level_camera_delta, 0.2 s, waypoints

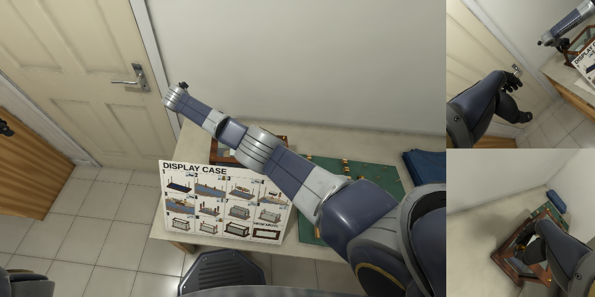R -30 610 487, 1 100 1, 97 -1 22, 11, tips 16 34 124, 23 59 124, 6 60 122, -10 41 62, -21 40 56. L -456 318 210, 8 98 19, -36 21 -91, 66, tips 15 -6 125, 21 -87 125, 4 -87 125, -12 -88 122, -27 -89 109. Base. Head -9 56. Camera 1577, 0 83 55, 100 0 0

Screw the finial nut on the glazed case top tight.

R500509495499506501489t499511496i500497499m500497501r500500499l500500499 L500499500501499500500t500500500i500500500m500501500r500500500l500499500 B499500500 E501499
